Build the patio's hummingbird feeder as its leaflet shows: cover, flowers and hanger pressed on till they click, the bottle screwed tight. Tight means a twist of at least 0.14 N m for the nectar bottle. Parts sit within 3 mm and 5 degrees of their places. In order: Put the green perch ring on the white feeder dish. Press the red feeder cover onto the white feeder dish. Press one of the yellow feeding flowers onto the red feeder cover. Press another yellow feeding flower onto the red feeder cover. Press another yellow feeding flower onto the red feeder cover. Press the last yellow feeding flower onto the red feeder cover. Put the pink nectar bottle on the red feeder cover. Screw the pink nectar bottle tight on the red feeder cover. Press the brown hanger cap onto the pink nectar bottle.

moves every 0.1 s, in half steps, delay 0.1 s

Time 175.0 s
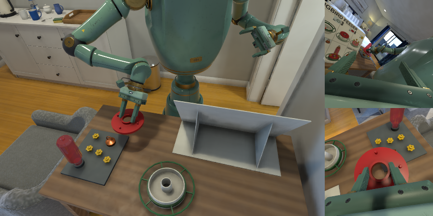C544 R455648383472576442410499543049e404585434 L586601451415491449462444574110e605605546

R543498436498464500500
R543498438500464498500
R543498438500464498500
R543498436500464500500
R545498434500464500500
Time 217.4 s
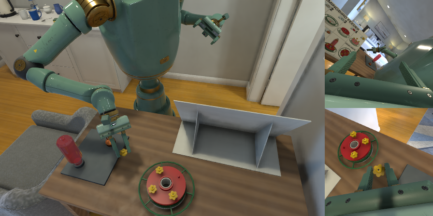C544 R457650346532576443413500451029e374588397 L542601482452491413430444544110e510605573

R577498478502464500500e539506456
R574500479502466498500e540510462
R575500477500466498500e546512462
R577500478500468500500e552516465
R583506476500468500500e562524468
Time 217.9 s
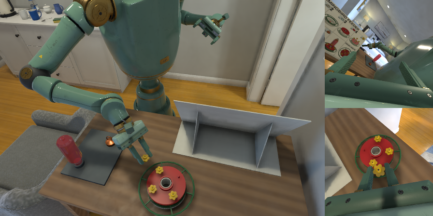C544 R480650339549576458435500424029e388591382 L542601482452491413430444544110e510606573

R583512474500470500500e567528473
R574524479500476498500
R558532484500482498500
R535532490500490500500
R519526496500496500500
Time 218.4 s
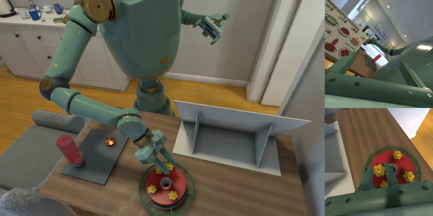C544 R498655333558576470453500412029e402597378 L542601482452491413430444544110e510606573

R508514499
hold
hold
R512512499
R524522496
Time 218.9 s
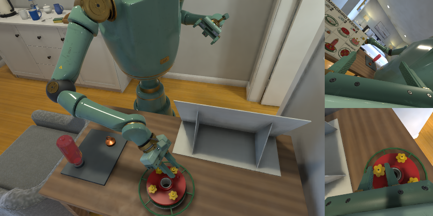C544 R501659333558576471455500411029e407600378 L542601482452491413430444544110e510606573

R524522496
R514522499
R504520500
R500518500
R500520500
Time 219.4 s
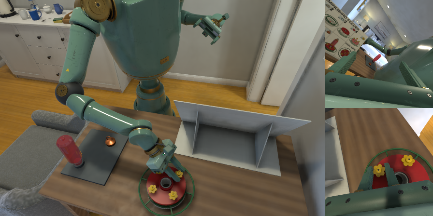C544 R505665332558576471455500411029e411603379 L542601482452491413430444544110e510606573

R500518500
hold
hold
hold
R500504502
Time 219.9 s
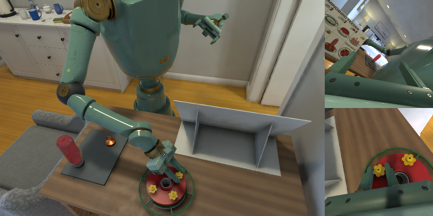C544 R506666332559575470455500411029e412603379 L542601482452491413430444544110e510606573

R500494502
R500492502
R500490500
hold
hold
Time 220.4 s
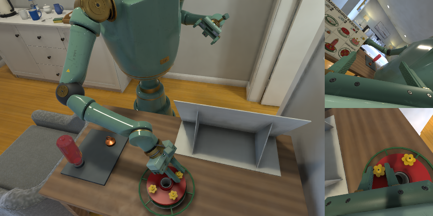C544 R505666332558576471455501411029e411603378 L542601482452491413430444544110e510606573

hold
R500502500
R500506500498500500514
R498504502498500500511
hold
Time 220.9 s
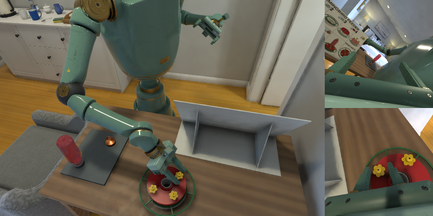C544 R506666332558576470455500411042e412603379 L542601482452491413430444544110e510606573

hold
R500498500
R496480502
R494462503500500500532
R494458503
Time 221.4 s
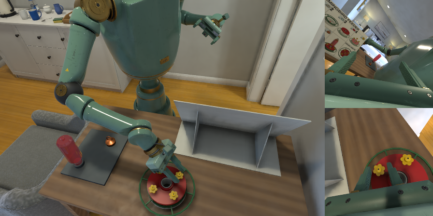C544 R505662332558576470455500411055e409601378 L542601482452491413430444544110e510606573

R498458502502500500525
R500466500
R500476500
hold
hold
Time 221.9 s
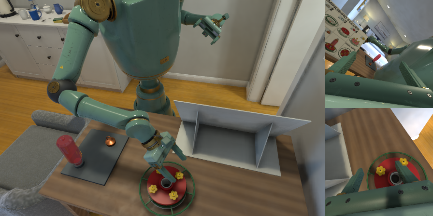C544 R504655332558576471455500411080e407598376 L542601482452491413430444544110e510606573

R500500500
hold
hold
Re503516512
Re505534527
R502500502e511542533
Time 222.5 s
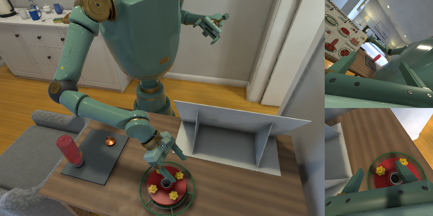C544 R504655332558576471455501411080e408601379 L542601482452491413430444544110e510606573

Re514544538
Re518542538
R498500500e515532530
hold
R500500500
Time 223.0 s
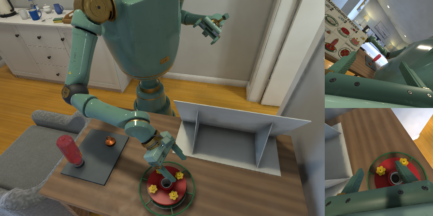C544 R504655332558576471455501411080e411610386 L542601482452491413430444544110e510606573

hold
hold
R500472502502502502500
R500442502506506505500
R498418500512510505500
R496404502516512506500e506468464
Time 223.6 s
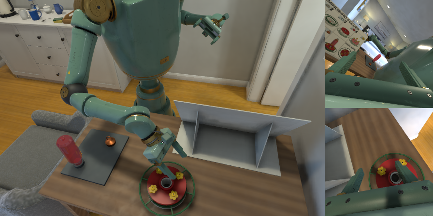C544 R504646333556578471452502412080e411606382 L542601482452491413430444544110e510606573

R483402504517514508500e502462464
R469408507517516510500
R443426510519518510500
R420446516519518510500
R405468520519520512500
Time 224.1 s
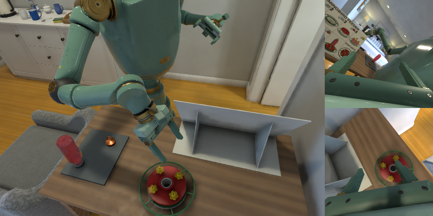C544 R495623335546586476439511422080e403593375 L542601482452491413430444544110e510605573

R397484522521522514500
R397494522521522514500e423432508
R403500520519520514500e430430513
R418502518515518512500e444432512
R436502514513514509500
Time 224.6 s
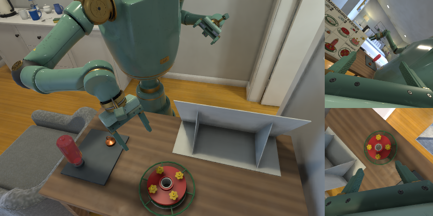C544 R468620340531594484423514437080e384575377 L542601482452491413430444544110e510606573

R446502513511512509500
R448500513509512509500
R436500516509514511500
R418502520511518513500
R403504522513522513500
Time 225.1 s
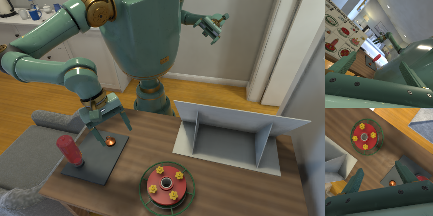C544 R452620344521597489415513449080e375573385 L542601482452491413430444544110e510606573

R395504523514524516500
R393504523512522517500
R393504523510520517500
R393510523511518515500
R397518522509516513500
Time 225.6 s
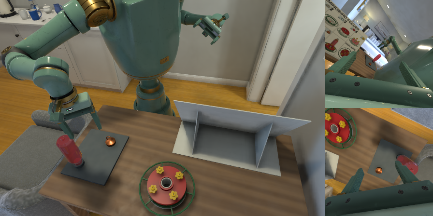C544 R423621350507600496405505468080e366580402 L542601482452491413430444544110e510606573

R414528517507512511500
R434532513505510509500
R457530510
R475524506
R490512503500500502500
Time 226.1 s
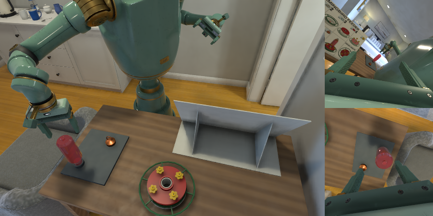C544 R405628354500600500403500477080e364584413 L542601482452491413430444544110e510606573

R498504502
hold
hold
R492522499e509522509
R486546501e516540520
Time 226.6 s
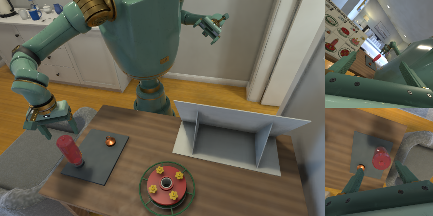C544 R404630354500600500403500477080e365587414 L542601482452491413430444544110e510606573

R490560501e520546522
R496564502e522544518
R500556500e521538514
R500538500e517528510
R500520502
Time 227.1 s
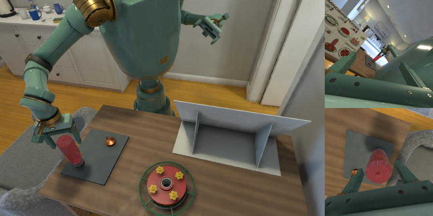C544 R402646354500600500403500477080e370597418 L542601482452491413430444544110e510606573

hold
R500500500
R500500500500500500464
hold
hold
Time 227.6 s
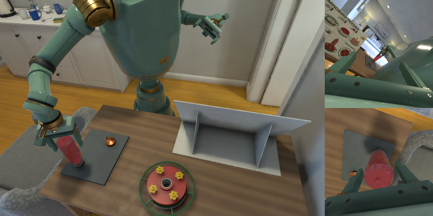C544 R402647354500600500403500477062e371598419 L542601482452491413430444544110e510606573

hold
hold
hold
R500472500
R504448498
R527448493500494500500
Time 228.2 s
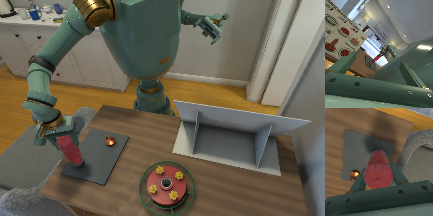C544 R402645354500600500403500477055e370596418 L542601482452491413430444544110e510606573

R554458483500488500500
R579470474500482500500
R598478470500476500500e525474414
R604482470500472500500
R602482470498470498500
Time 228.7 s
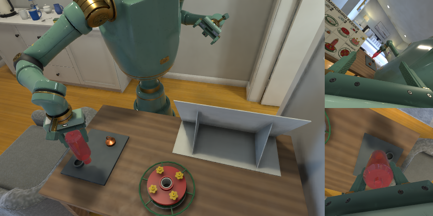C544 R419635349499600501407499464055e370587402 L542601482452491413430444544110e510606573

R587486475498474498500
R575488477498476498500e538478440
R562490480498478498500e539492454
R554490483500480498500
R554490483500482498500
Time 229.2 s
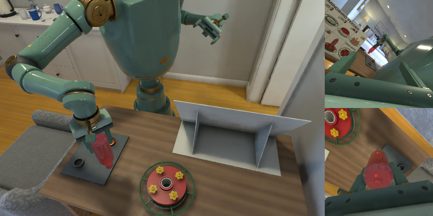C544 R442632342499600500419499441055e383579380 L542601482452491413430444544110e510606573

R558490484498482498500
R566492483500478498500
R572490479500476500500
R587490477498472500500
R597490474498470498500
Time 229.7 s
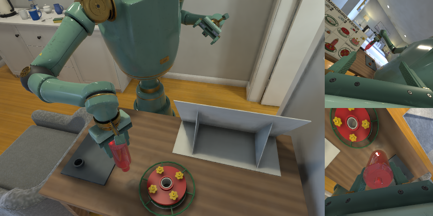C544 R458631337499600501431500428055e396585373 L542601482452491413430444544110e510606573

R601496472500472498500e611532479
R601502472500474500500e614528488
R593508475498478500500
R576510480498486498500
R554512487498492498500
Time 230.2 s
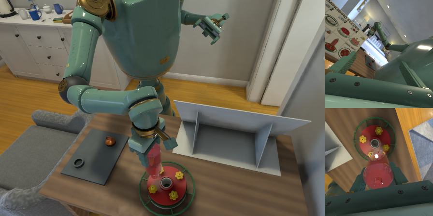C544 R484631330499600500452500412055e426592367 L542601482452491413430444544110e510606573

R531508491
R515504495
hold
hold
hold
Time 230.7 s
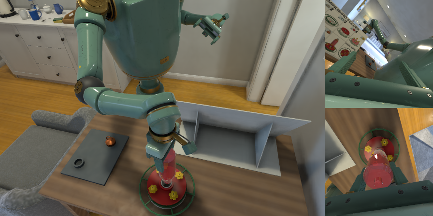C544 R493633327500600500455500411055e435593368 L542601482452491413430444544110e510606573

R496510500
R492518499
R492518499
R496516500
R498514500
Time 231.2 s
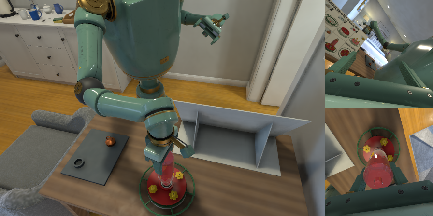C544 R492637327500600500455500411055e435595369 L542601482452491413430444544110e510606573

R500512500
hold
hold
R500500502
R500500502
hold
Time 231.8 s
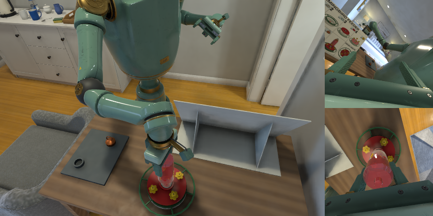C544 R492639327500600500455500411055e434596369 L542601482452491413430444544110e510606573

R500504502
R500508502
R500508502
hold
hold
R500508504498548500500e501510506
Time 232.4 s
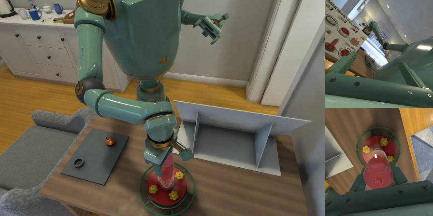C544 R492639327500600500455500411055e435595369 L542601482452491413430444544110e510606573

R502508504498596500500
R502508504498612500500
R502508504498616500500
R502508504500614500500
R502508504500614500500
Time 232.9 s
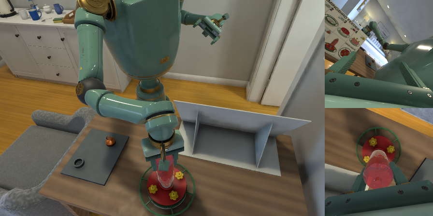C544 R493639327500600500400500491055e435596369 L542601482452491413430444544110e510606573

R502508504500614500500e504506504
R502508502500616500500
R502508502500616500500
R500508502500614500500
R500510502500612500500
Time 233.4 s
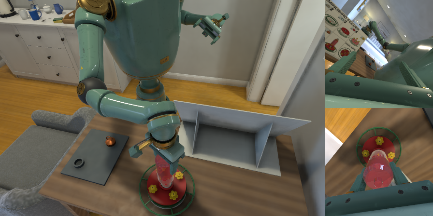C544 R493639327500600500438500578055e436595369 L542601482452491413430444544110e510606573

R500510502500614500500
R500510502500616498500e502506502
R500510500500616498500e504508504
R500510500500614498500
R500510502500614498500
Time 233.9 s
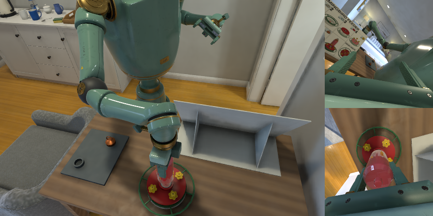C544 R493639326500600500540500591055e437595369 L542601482452491413430444544110e510606573

R500510502500616498500
R500510502500614498500
R500510502500616498500
R498510504500614498500
R498510504498614498500e497510506
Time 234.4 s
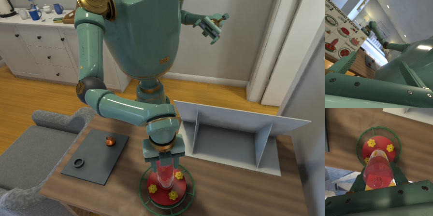C544 R493639325500600500600500505055e436594369 L542601482452491413430444544110e510606573

R500510504498614500500
R500510504498616500500
R500510504498606498500
R500510504498568498500
R502508502498524500500
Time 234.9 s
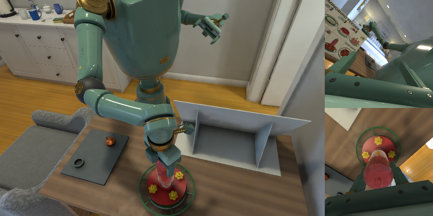C544 R492640326500600500558500418055e435595369 L542601482452491413430444544110e510606573

R504508502
hold
hold
R506504505
R507500509498500500517
hold
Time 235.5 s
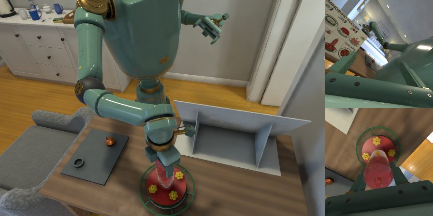C544 R492639326500600500554500416055e435595369 L542601482452491413430444544110e510606573

hold
hold
R500498500500492500500
R500500500500454502500
R500500500500410502500
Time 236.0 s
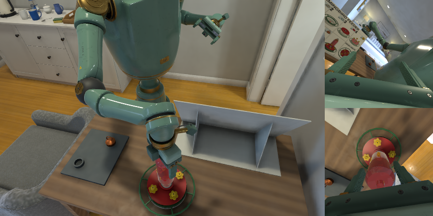C544 R493640327500600500560500420072e435595369 L542601482452491413430444544110e510606573

R500498500500390500500
R500498500500388500500e502506502
R498500500500388500500
R500500500500388502500
R500500500500390502500
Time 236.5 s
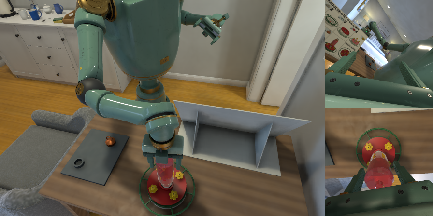C544 R493640327501600500599499511072e435595369 L542601482452491413430444544110e510606573

R500500502502388500500
R498500500502388500500e506504505
R500500500500390502500
R500500502500388502500
R500498500500390500500
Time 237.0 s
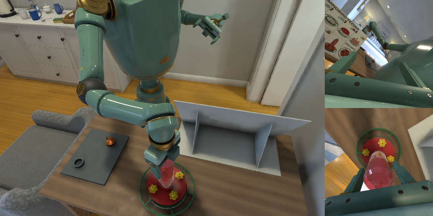C544 R493640327500600501537499593072e436596370 L542601482452491413430444544110e510606573

R498500500500388500500
R498500500500390500500
R500500500500388500500e504506504
R500498500500388500500
R500500502500390502500
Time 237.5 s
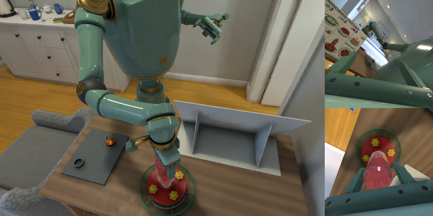C544 R493640327500600501436499577072e436596370 L542601482452491413430444544110e510606573

R500500500498388502500
R500500500500388500500
R498498500500390500500e502504504
R500498500500390500500
R500500500500388500500
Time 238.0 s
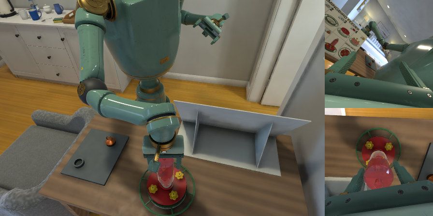C544 R493640327500600500402500480072e436596370 L542601482452491413430444544110e510605573

R500500500500388500500
R500500500500390500500
R500500500500388500500e502504502
R500500500500394500500
R500500502500424500500
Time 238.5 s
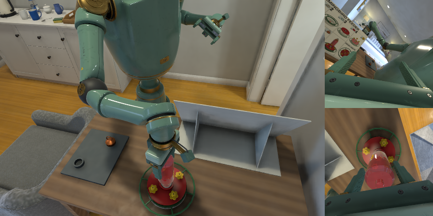C544 R493640327500600500461500408072e436596370 L542601482452491413430444544110e510605573

R500498502500458502472
hold
R500500500500496500500
hold
R500500502500508500500
